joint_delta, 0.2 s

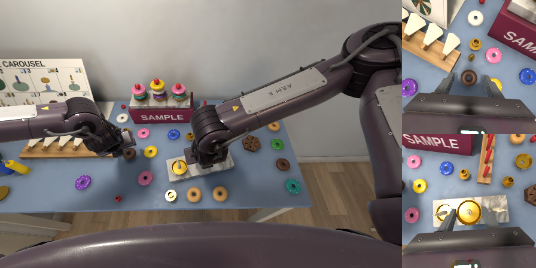R joints 98 16 -113 121 -68 -29 0, 400 -9 94, 41 9 -91, 22 -98 0, 58. L joints 102 58 -126 121 -60 -32 -10, 456 277 69, 39 15 -91, 38 -93 1, 68. Torso joints 754. Base. Head -2 56. Camera 126 -1 632, 55 -2 -83, -4 -100 0

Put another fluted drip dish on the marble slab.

R493499494495507493494496 B500500500
